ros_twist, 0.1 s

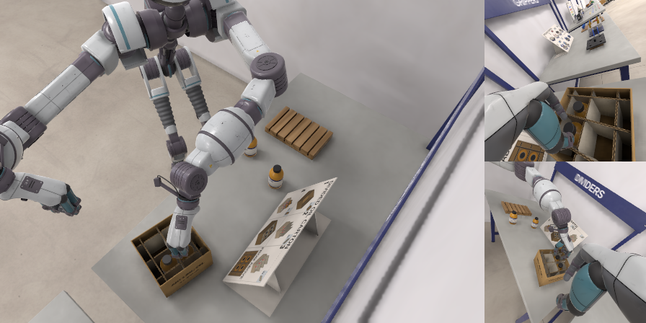R 710 -551 355, -1 0 -100, 56 83 -1, 18, tips 22 31 153, 23 85 155, 9 54 92. L 860 -298 141, 0 0 -100, -83 56 0, 17, tips 22 -31 153, 23 -84 155, 9 -54 84. Base. Camera 1317 -330 1213, -51 27 -82, 46 89 1

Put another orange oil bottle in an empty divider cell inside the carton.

right_twist: {linear: {x: 0.000, y: 0.000, z: 0.000}, angular: {x: 0.00, y: 0.00, z: 0.00}}
right_gripper: {position: 0.017}
right_thumb: {thumb_x: 0.000, thumb_y: 0.000, thumb_z: 0.000}
right_index: {index_x: 0.000, index_y: 0.000, index_z: 0.000}
right_middle: {middle_x: 0.000, middle_y: 0.000, middle_z: 0.000}
left_twist: {linear: {x: 0.000, y: 0.000, z: 0.000}, angular: {x: 0.00, y: 0.00, z: 0.00}}
left_gripper: {position: 0.017}
left_thumb: {thumb_x: 0.000, thumb_y: 0.000, thumb_z: 0.000}
left_index: {index_x: 0.000, index_y: 0.000, index_z: 0.000}
left_middle: {middle_x: 0.000, middle_y: 0.002, middle_z: 0.020}
cmd_vel: {linear: {x: 0.000, y: 0.000}, angular: {z: 0.00}}
